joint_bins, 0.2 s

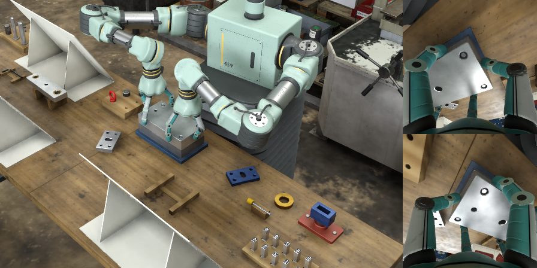R joints 100 48 -95 138 -117 105 155, 342 -191 82, 0 1 -100, 15 99 1, 86, tips 0 -28 144, 59 16 148, -61 17 148. L joints 82 8 -75 115 -142 134 137, 365 -29 80, 0 0 -100, 14 99 0, 91, tips 0 32 145, 56 -20 147, -64 -25 148. Torso joints 324. Camera 1532 830 1243, -64 -44 -63, -57 82 1

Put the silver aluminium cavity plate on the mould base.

129 129 128 128 129 129 127 160 128 126 128 139 133 128 117 133 128 129 129 129 129 129 129 128 168 128 131 128 141 124 128 115 123 127 128
